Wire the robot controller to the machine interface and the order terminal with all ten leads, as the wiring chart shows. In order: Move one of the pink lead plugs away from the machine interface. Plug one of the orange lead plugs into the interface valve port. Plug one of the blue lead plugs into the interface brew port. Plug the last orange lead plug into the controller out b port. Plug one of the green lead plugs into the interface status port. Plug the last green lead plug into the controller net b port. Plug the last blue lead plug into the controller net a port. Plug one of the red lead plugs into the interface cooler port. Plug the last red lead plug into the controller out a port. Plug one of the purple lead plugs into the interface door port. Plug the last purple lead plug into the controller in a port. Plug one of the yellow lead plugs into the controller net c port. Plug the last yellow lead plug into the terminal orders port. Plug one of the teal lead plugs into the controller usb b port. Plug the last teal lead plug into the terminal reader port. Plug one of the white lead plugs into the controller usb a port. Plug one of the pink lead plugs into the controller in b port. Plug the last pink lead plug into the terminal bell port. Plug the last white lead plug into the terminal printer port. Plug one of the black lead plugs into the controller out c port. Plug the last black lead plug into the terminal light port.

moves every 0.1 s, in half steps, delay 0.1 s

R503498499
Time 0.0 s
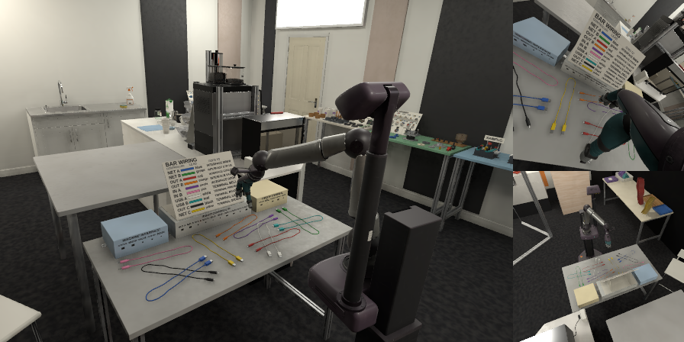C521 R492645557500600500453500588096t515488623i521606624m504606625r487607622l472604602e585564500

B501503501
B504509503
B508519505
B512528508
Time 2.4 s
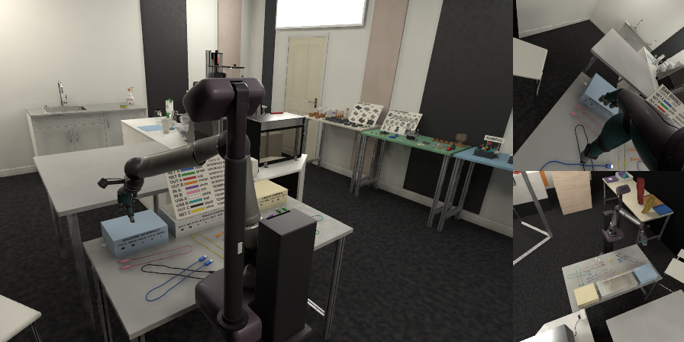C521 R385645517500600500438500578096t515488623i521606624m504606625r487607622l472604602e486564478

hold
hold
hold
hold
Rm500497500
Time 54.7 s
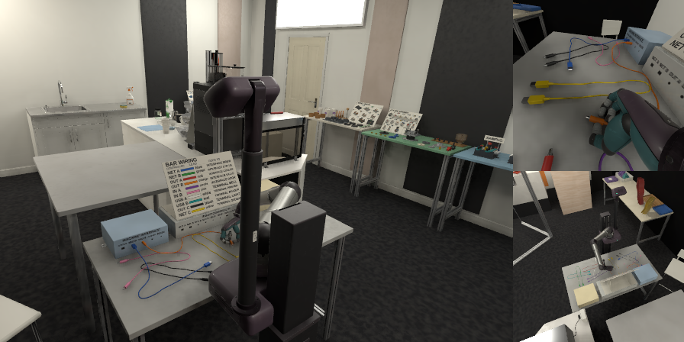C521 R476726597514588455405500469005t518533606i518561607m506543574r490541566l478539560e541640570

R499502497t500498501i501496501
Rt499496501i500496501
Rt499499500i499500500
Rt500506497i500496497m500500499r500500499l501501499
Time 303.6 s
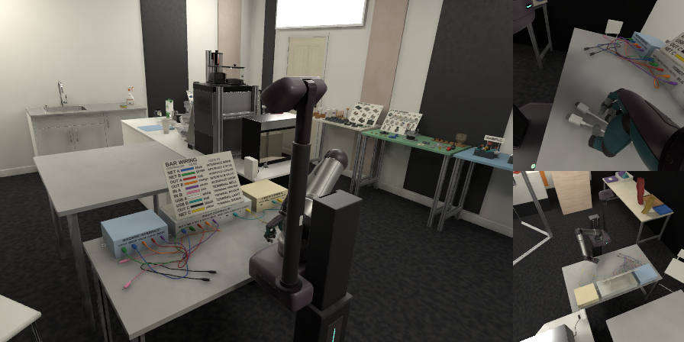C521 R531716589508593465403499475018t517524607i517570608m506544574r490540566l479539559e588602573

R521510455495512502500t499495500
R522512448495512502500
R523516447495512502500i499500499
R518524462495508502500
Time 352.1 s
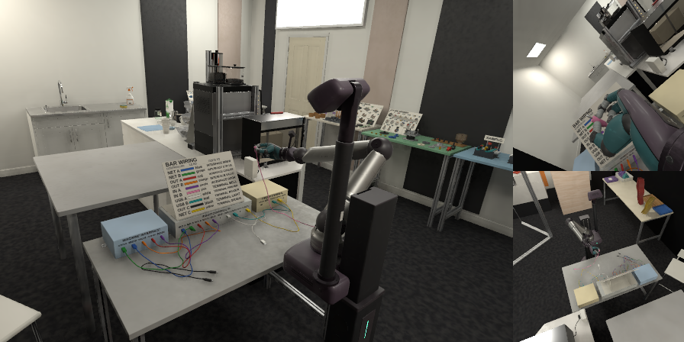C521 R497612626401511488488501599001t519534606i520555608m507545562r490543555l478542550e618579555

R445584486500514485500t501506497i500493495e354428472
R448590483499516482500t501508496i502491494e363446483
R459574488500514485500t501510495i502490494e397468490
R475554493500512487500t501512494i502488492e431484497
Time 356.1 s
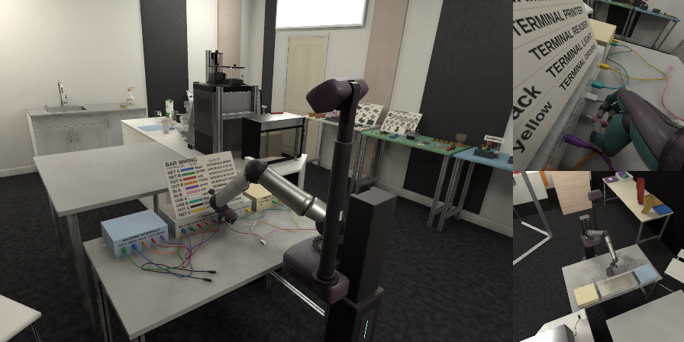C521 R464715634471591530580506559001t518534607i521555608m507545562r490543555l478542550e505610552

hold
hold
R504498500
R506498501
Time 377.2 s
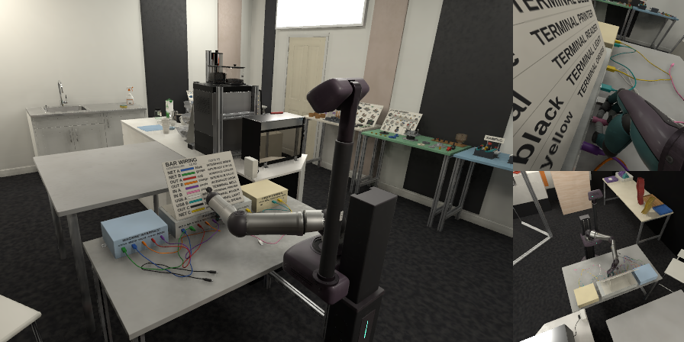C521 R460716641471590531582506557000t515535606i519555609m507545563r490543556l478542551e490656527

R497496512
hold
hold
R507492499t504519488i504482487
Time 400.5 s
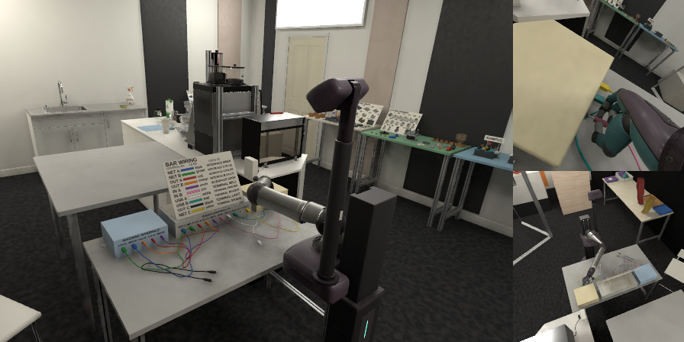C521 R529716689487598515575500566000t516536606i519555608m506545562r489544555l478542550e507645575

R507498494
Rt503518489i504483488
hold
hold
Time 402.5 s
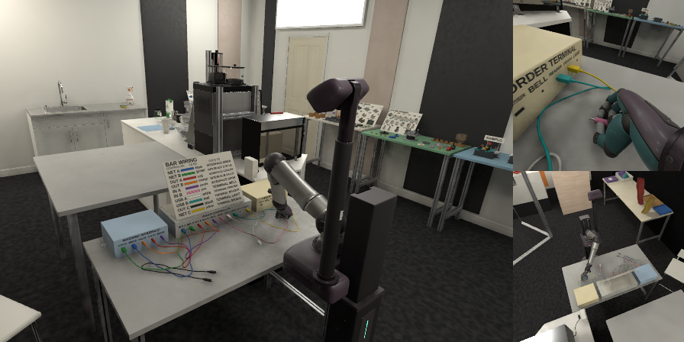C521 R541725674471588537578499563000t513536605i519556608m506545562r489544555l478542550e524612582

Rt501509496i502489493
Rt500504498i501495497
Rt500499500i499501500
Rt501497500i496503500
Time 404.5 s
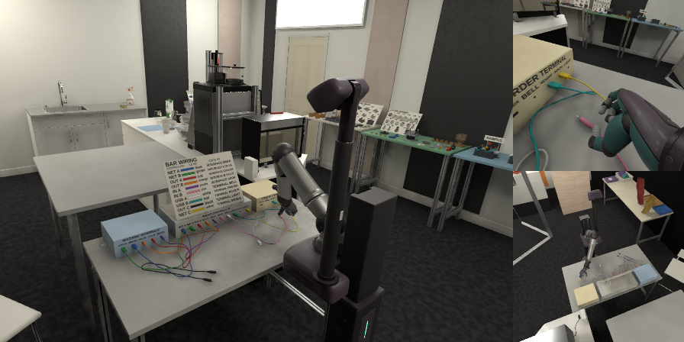C521 R547716667471588537578499563012t517528606i517567607m506543574r490540566l479539559e532599580

hold
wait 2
R496502505500508500500e460524486
R487504514502518501500e475522497
R477508525502528501500e498520514
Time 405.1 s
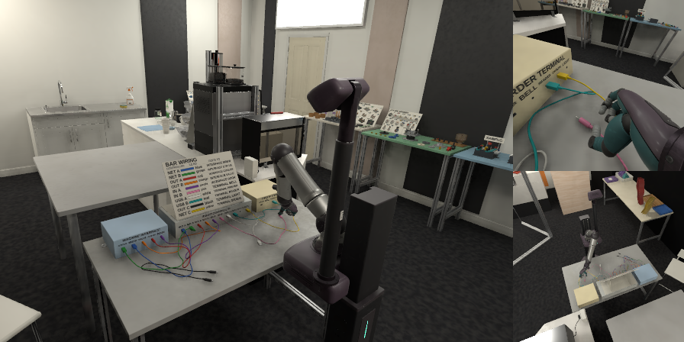C521 R546716668472588538580499559012t517528606i517567607m506543574r490540566l479539559e529602578

R479516530500536500500e527518537
R487534523497532501500e519532540
R491548514497522501500
R497546505
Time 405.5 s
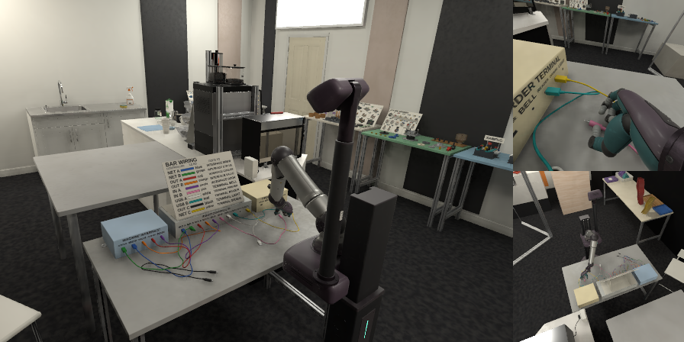C521 R543722673480588542590500543012t517528606i517566607m506543574r490540566l479539559e532606584

R499532502
R501516498
hold
hold
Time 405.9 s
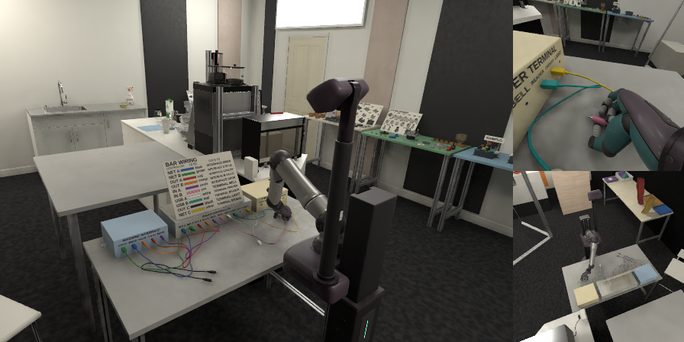C521 R543726674480588543591500542012t518528606i517566607m506543574r490540566l479539559e530610586

hold
R501500498t500505500i501496500
hold
Ri500496500
Ri500496500
Ri500496501
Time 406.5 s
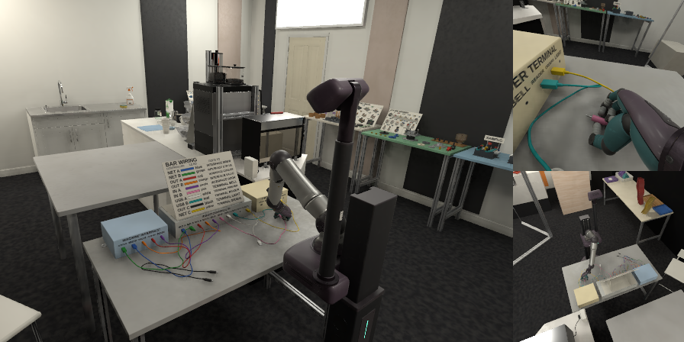C521 R542726673480588543591500542005t518532606i518562607m506543574r490540566l479539559e531610586

R501500498t499499501i500496501
Rt499496500i500496500
Ri501495500
Ri501495500
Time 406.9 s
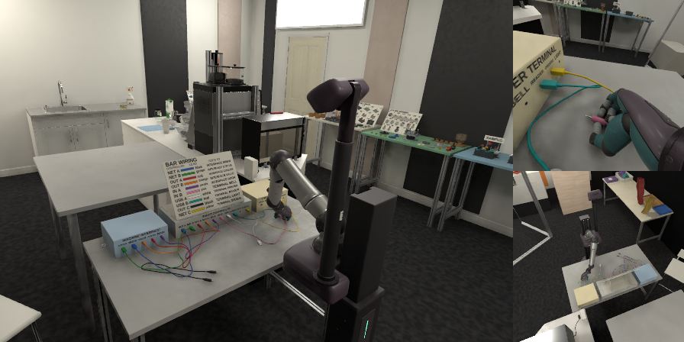C521 R543726673480588543591500542004t518531606i518558608m507543574r490540566l479539559e531610586

Ri501495500
Ri500498500
R501498498t501506498i501495497m500500499r500500499l500500499
R501496498t501513495i502490493m500500497r500500497l501500497
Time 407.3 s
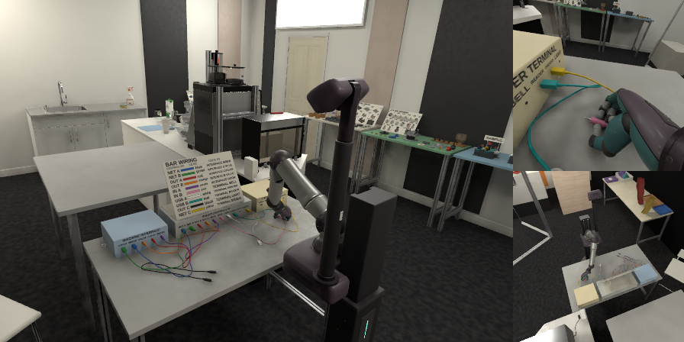C521 R543726673480588543591500542004t517529606i519554608m507543574r490540566l479539559e531610586

R503490499t501515493i502488491
R503482499t501509496i502491494m500500497r500500497
R503474499t500504497i501493495m500500497r500500497l501501497
R503472499m500500497
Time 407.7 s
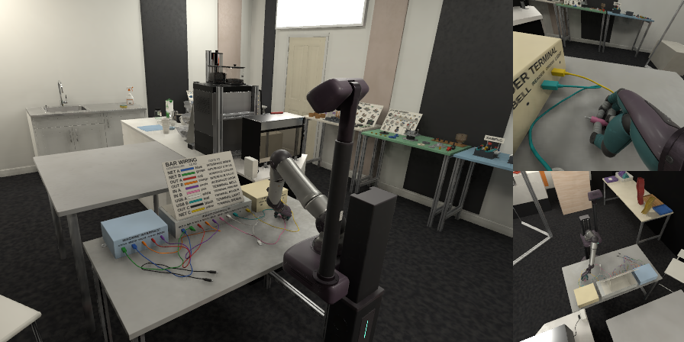C521 R542724673480588543591500542000t518534606i519555608m507543570r490540563l479539557e532608585

R499472502i502492495m500500497r500500497
R499476502m500500497r500500497l500500498
R499478502
Rm500500497r500501497l500500498
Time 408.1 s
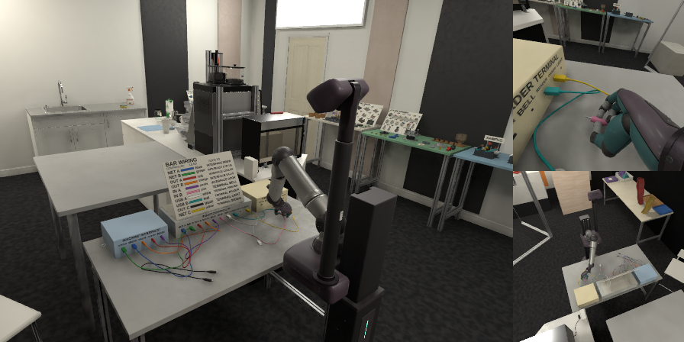C521 R542719674480588543591500542000t518534606i520555608m507543567r490540559l479540553e534604584

hold
hold
R495486506500496500500t500503498m500501498r499501499l500501499
R489474515498490499500
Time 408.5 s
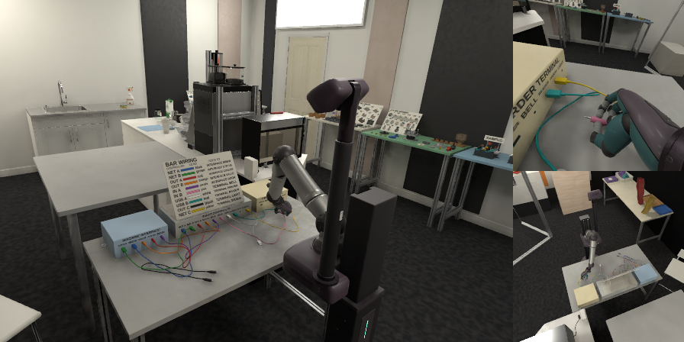C521 R542718674480588543591500542000t518534606i520555608m507543564r490541557l479540552e534603584

R480462524497480497500
R474464532495474496500m500501500r500502499l500501499
R462482544495476496500
R455504554496482498500
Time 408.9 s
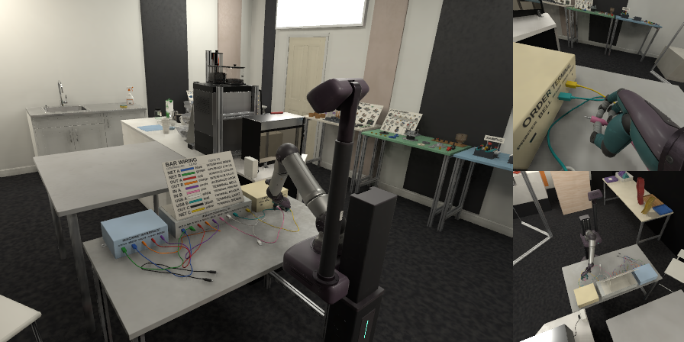C521 R538713678477590538585499553001t518534606i520555608m507545563r490542556l478541551e540601586

R460518548
R473520534
R488512516500498500500
hold
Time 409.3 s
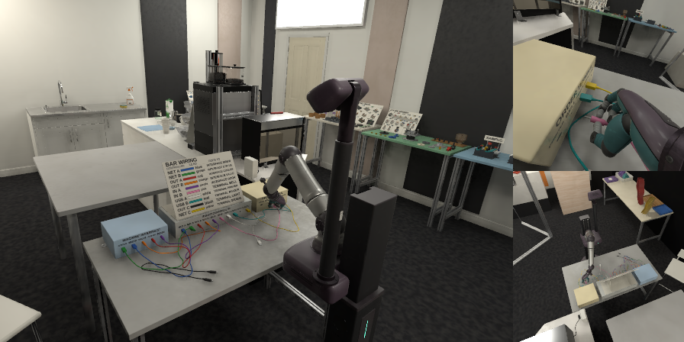C521 R531715686476590535582499558001t518534606i520555608m507545563r490543556l478541550e541607591

hold
hold
R497498507504498502500e489506499
R491498514505496504500e487510500
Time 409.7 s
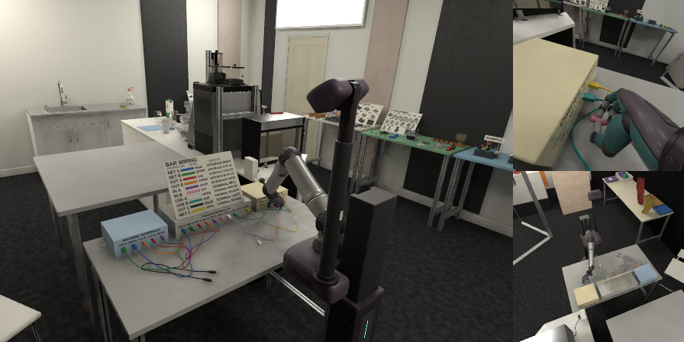C521 R531716687475590536581499558001t518534606i520555608m507545563r490543556l478541550e541607591

R487498518506494505500e490512502
R487498518e496512505
R491498515504498502500e499512506
R491498514
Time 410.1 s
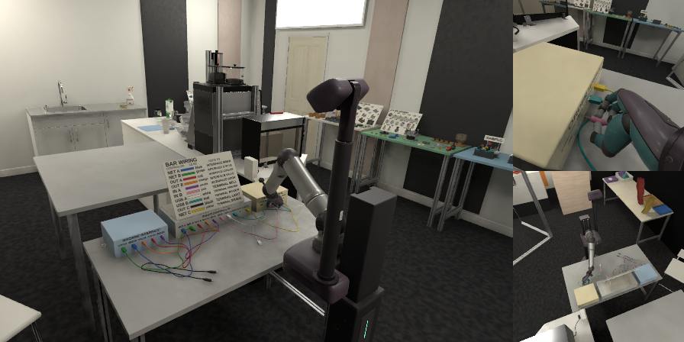C521 R528716690472589537580499560001t518534606i520555608m507545563r490543556l478541550e539609592

R493500510
R493498510
hold
Rt502504497i501491494
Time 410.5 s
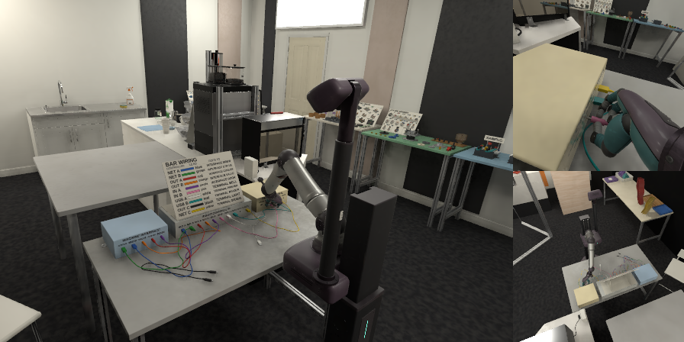C521 R527716692472588538580499560001t517534606i520555608m507545563r490543556l478541550e540610593

R497498501t502506496i501489493
Rt502508495i501488492
Rt502509494i501486491
Rt502511493i501485489
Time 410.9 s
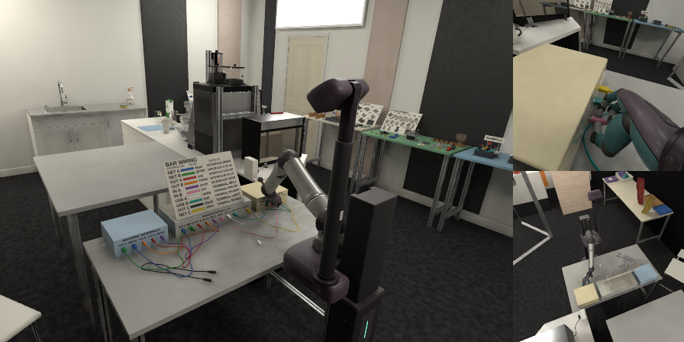C521 R527716692472588538580499560001t517534606i521555608m507545563r490543556l478541550e540611593

Rt503513492i502483488
hold
hold
Rt503516490i504482486
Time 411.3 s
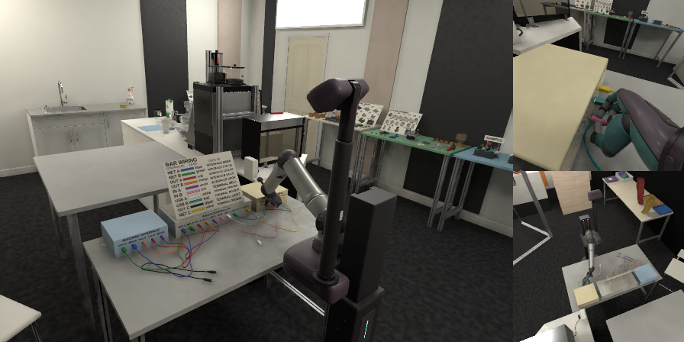C521 R527716692472588538580499560001t518534606i519555608m507545563r490543556l478541550e540611593

R501498503t503519487i505479483
Rt503520487
R499500502t504523485i506476481
R499500502
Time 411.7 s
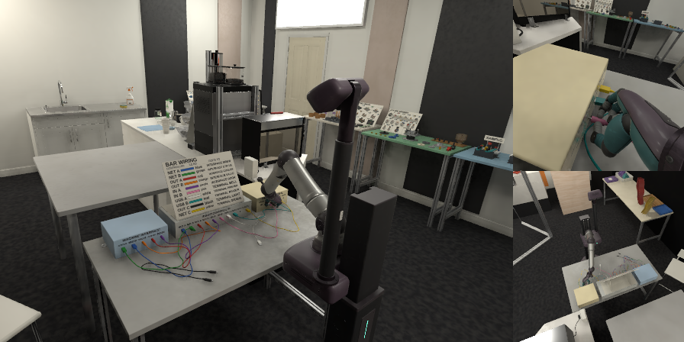C521 R527716692472588538580499561000t517535606i519555608m507545563r490543556l478541550e540611593

R497498503501504503500
R495498506501506503500
R494498508500506500500
R490496511500506500500
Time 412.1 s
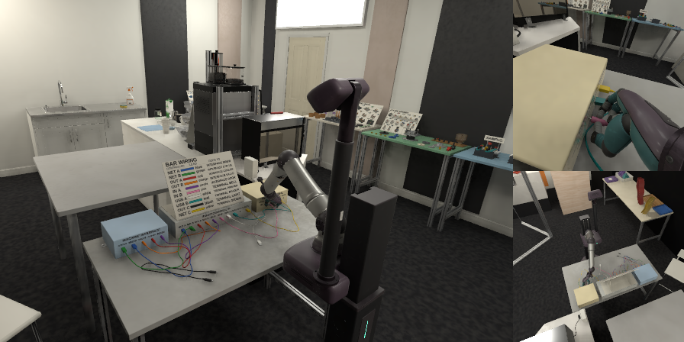C521 R526716693473588539581499558000t517535606i519555609m507545563r490543556l478541550e540612593

R490496511
R490496513
R489496515
hold
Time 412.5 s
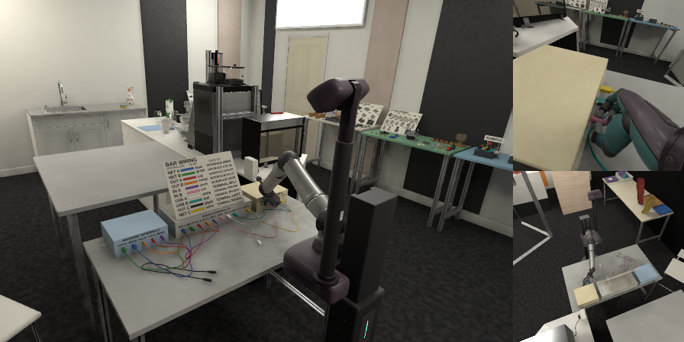C521 R525716694474588539582499557000t516535606i519555609m507545563r490543556l478541550e540613594

hold
hold
R503492497t504518490i504480486
R513482486t501506497i501492496
R521464474500490500500t500499500i500501500
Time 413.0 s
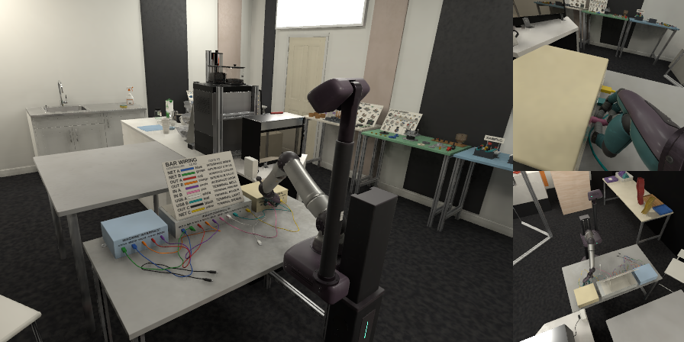C521 R525715694473588539582499557000t516535607i519554609m507545563r490543556l478541550e540612593

R526446463500478500500t500496500i500503499
R524442463500458500500t500495500i500505498
R516458466500444500500t500496500i499509500m500499505r500498504l501498502e510446465
R510478474500444500500t501499500i499506500m500500506r500499504l500498505e481474469
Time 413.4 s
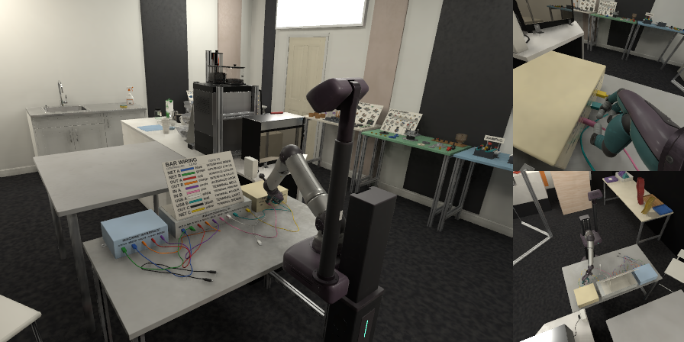C521 R529707688467588534571499570007t516530607i518559608m507545563r490543556l478541550e543600588

R505490476498452499500m500500506r500498507l500499504e434504463
R504494478498460499500m500500506l500499506e416524463
R503490479500460500500i500500499r500500504e431528473
R505484480502450501500m500499504r500500502l501500504e469518490
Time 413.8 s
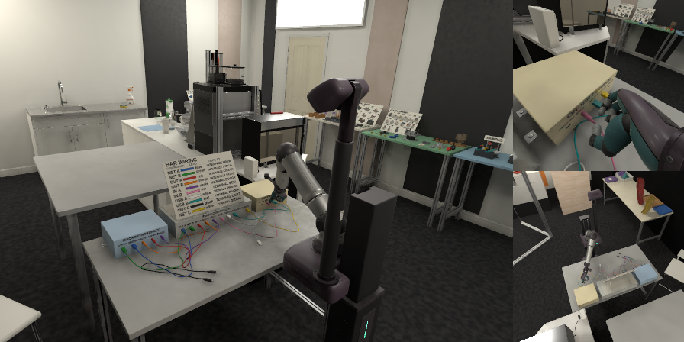C521 R529705684459589522548500588009t517530607i518563608m507544571r490541563l478539557e532602581

R506484477502438501500r500500502l501500502e505508509
R505484476500430500500e528502524
R502484472499428502500e540502532
R498486471499428502500r500500501
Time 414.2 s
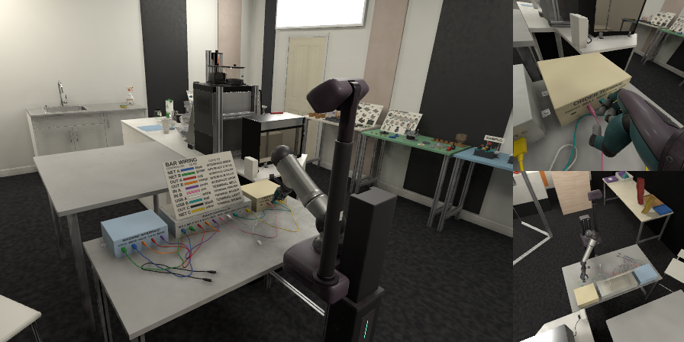C521 R529703679454589506512499599008t517530607i518563608m507544574r490541565l479539560e534603584

R497488468499428502500
R495490463500426500500
R495490458500426500500
R491492454499426502500
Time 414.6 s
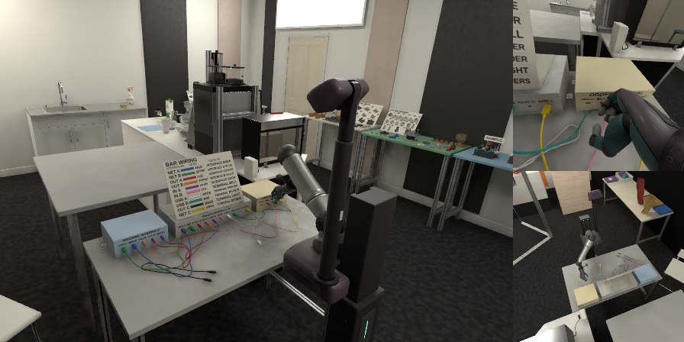C521 R529701673456589486467499594008t517530607i518563608m507544574r490541566l479539560e541604589

R488494450497426501500e521524527
R481496445497426501500e511526523
R478498437500428500500e503524517
R474500428500428500500e498518510
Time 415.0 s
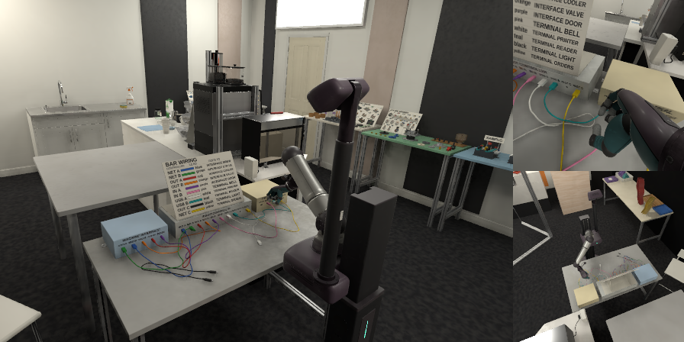C521 R527700663467588467429499570008t517530607i518563608m507544574r490541566l479539560e544608593

R470500418500428500500e488512501
R464504402498426499500e477506492
R462508388498426499500e466500482
R456516376498426499500e457496474
